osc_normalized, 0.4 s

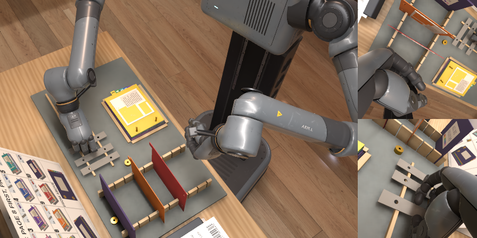R 555 -196 16, 0 0 -100, 44 90 0, 7, tips 17 29 108, 25 61 109, 6 44 75, -13 40 67. L 432 85 257, -50 -79 -36, -34 -20 92, 5, tips 17 -36 124, 24 -58 124, 6 -58 124, -14 -58 121. Camera 903 357 1091, -47 -31 -83, -63 77 6

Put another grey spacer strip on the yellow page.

[0.000, 0.000, 0.000, 0.000, 0.000, 0.000, 1.00, 0.000, 0.023, -0.008, -0.004, -0.017, -0.007, 0.000, 0.000, -0.026, 0.000, 0.000, -0.025, 0.000, 0.000, 0.000, 0.000, 0.000, 0.000, 0.89, 0.000, 0.000, 0.000, 0.000, 0.000, 0.000, 0.000, 0.000, 0.000, 0.000, 0.000, 0.000]
